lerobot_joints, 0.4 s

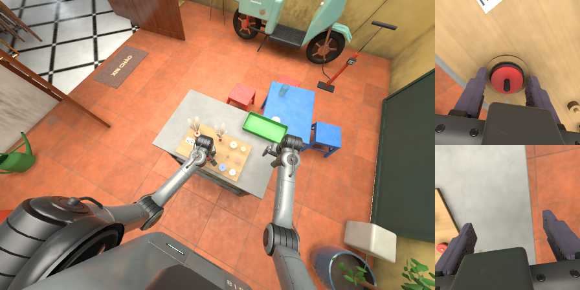R joints 21 -4 -11 74 3 -96 8, 548 -150 99, 0 0 -100, 0 -100 0, 94. L joints -2 1 -13 94 20 -91 38, 411 191 33, 1 0 -100, 71 -71 0, 55. Torso joints 501. Camera 210 25 868, 32 16 -93, 45 -90 0
{"right_j1.pos": 21.4, "right_j2.pos": -3.9, "right_j3.pos": -10.8, "right_j4.pos": 74.4, "right_j5.pos": 3.3, "right_j6.pos": -96.1, "right_j7.pos": 8.2, "right_grip.pos": 100, "left_j1.pos": -2.4, "left_j2.pos": 1.2, "left_j3.pos": -13.1, "left_j4.pos": 94.1, "left_j5.pos": 19.6, "left_j6.pos": -91.2, "left_j7.pos": 38.5, "left_grip.pos": 59, "t1.pos": 501.2}

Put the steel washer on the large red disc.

{"right_j1.pos": 21.3, "right_j2.pos": -3.9, "right_j3.pos": -10.8, "right_j4.pos": 74.4, "right_j5.pos": 3.3, "right_j6.pos": -96.1, "right_j7.pos": 8.1, "right_grip.pos": 100, "left_j1.pos": -2.2, "left_j2.pos": 2.6, "left_j3.pos": -14.3, "left_j4.pos": 97.8, "left_j5.pos": 20.2, "left_j6.pos": -95.1, "left_j7.pos": 39.3, "left_grip.pos": 59, "t1.pos": 501.2}
